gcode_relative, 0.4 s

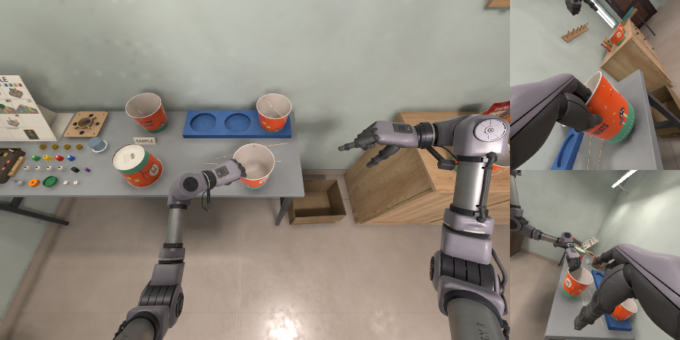R 523 -294 1126, -1 48 -88, 28 84 46, 71, tips 15 -12 123, 26 105 125, 5 43 74, -11 40 67, -27 37 60. L 551 61 923, 38 -26 -89, -37 84 -40, 0, tips 14 -40 124, 21 -58 125, 5 -51 126, -11 -52 121, -31 -59 109. Base. Head 0 62. Camera 224 0 1596, 47 0 -88, 0 -100 0

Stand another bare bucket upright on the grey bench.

T1 G91 G1 X0.0 Y0.0 Z0.0 A0.0 B0.0 C0.0 S71.2
T2 G91 G1 X-0.5 Y-1.5 Z-14.1 A-0.2 B-0.2 C2.0 S0.0
